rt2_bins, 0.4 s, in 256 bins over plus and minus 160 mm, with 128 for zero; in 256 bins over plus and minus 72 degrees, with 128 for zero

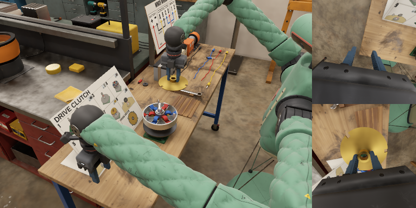R 619 138 206, 0 0 -100, -100 -6 0, 35. L 612 724 198, 0 0 -100, 0 -100 0, 46. Base. Camera 254 1045 807, 36 -70 -61, -90 -44 -2

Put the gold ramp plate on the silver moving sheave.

0 125 200 130 129 128 129 255 128 128 128 128 128 128 148 128 128 128
